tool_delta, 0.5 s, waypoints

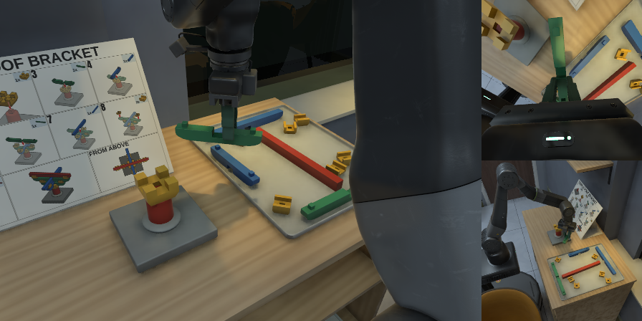R -15 329 569, 0 100 0, 16 0 99, 19. Base. Camera 488, 1 57 82, 100 -2 0

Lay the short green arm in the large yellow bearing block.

R566425485500500431491 B500500500
